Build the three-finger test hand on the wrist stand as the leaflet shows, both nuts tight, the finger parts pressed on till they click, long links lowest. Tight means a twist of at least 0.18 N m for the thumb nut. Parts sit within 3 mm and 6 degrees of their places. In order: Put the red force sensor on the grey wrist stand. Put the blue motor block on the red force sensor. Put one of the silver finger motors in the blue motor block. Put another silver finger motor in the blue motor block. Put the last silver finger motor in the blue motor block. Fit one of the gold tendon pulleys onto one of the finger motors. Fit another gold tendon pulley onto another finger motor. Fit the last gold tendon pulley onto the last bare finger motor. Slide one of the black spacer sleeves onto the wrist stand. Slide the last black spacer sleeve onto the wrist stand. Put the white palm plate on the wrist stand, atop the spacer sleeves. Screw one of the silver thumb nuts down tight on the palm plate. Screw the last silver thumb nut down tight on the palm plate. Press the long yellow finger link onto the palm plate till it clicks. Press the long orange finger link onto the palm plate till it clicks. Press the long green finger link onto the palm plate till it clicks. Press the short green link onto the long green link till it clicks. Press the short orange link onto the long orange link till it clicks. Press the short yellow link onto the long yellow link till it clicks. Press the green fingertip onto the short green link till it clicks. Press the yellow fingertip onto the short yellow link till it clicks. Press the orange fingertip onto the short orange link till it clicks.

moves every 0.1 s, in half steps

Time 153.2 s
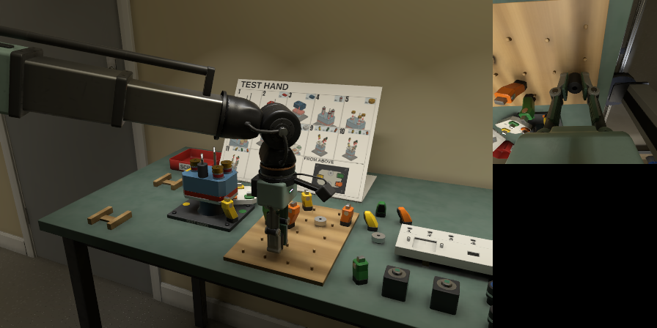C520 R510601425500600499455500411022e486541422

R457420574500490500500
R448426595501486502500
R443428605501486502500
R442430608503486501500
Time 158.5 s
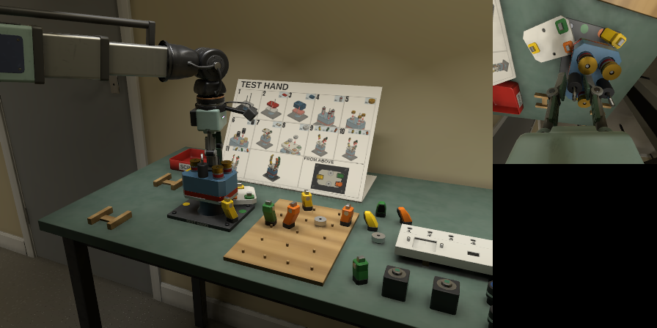C520 R478583482501600500479500402037e455523469

hold
hold
hold
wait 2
R499462498499506503500
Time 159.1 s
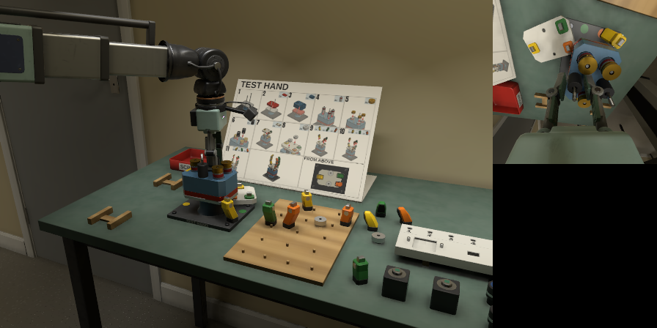C520 R478583482501600500479500402031e455523469

R501426497499518503500
R504404500496550502500
R509410507492582501500
R524432523488608498500
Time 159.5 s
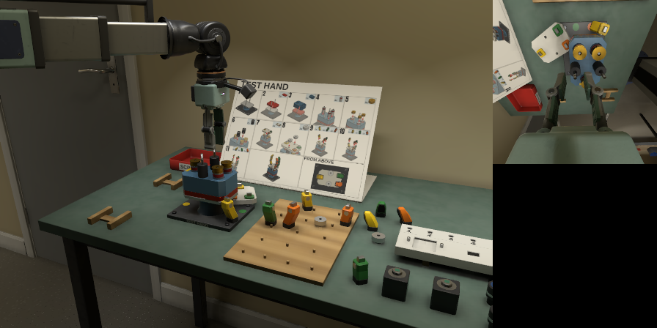C520 R479568482499600497449497414031e457512470

R540456535488618496540
R552484544487616495540
R557508546489606494540
R551538540491588495540
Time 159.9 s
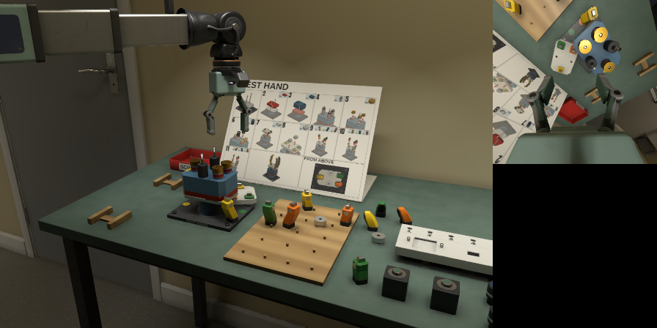C520 R487565489498600491407495464078e465508480

R541564533493568494520
R528594525494548496500
R516612519497534497500
R508618510499520498500
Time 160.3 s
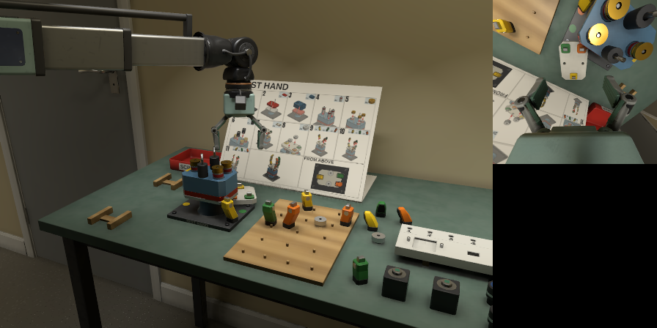C520 R492581493497599488400496492093e472520486

R503612503499510498500
R502588499
R501562502
R498532501
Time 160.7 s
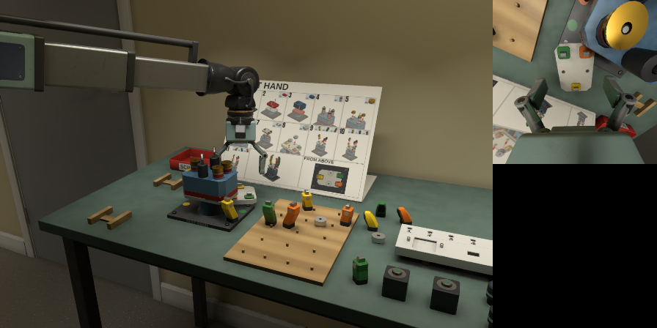C520 R492596493497599488400497495093e473534487

hold
hold
R500500500
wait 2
R497518503
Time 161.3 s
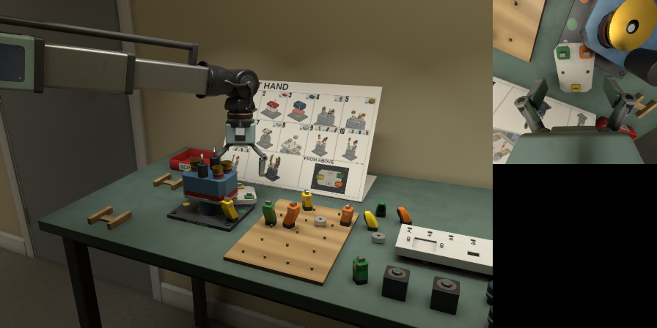C520 R492597493498599488400497495093e473536487

R495536504
R495556504499500498500
R496562502
R498552501
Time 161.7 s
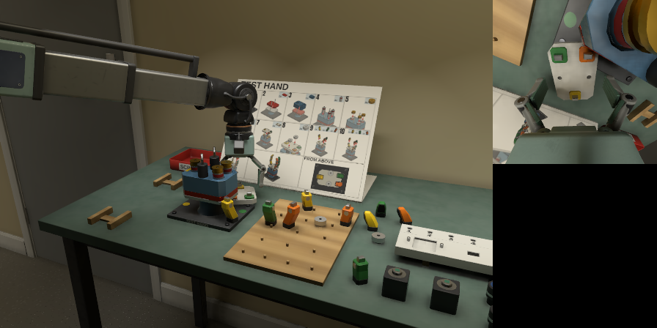C520 R491606494498599487400497495093e472542488

R500536500
R502518499
R499508498
hold
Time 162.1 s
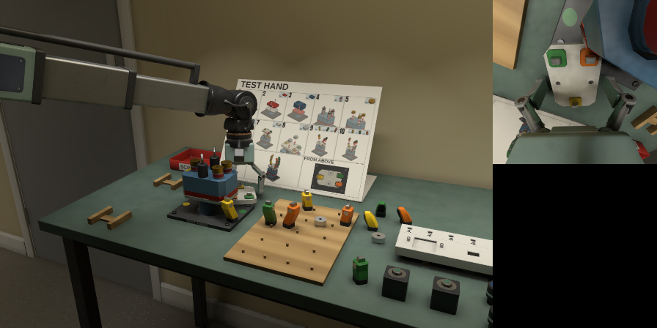C520 R492609494498599488400498495093e472547488

R500500500502500499460
R500500500500500500460
R500500500500500500460
hold
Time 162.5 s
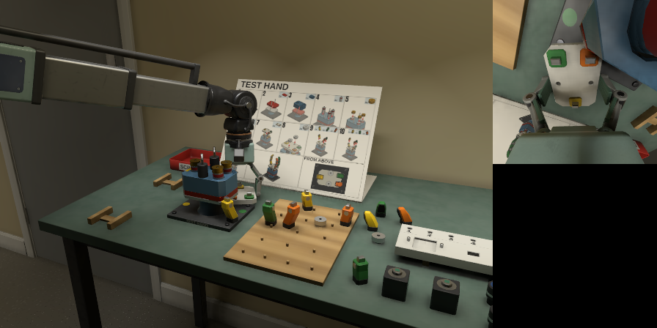C520 R492609494498599488400498495078e472547488

R500500500500500500460
R500500500500500500490
R500500500500500500490
R500500500500500500490
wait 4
R506496509
R513490516
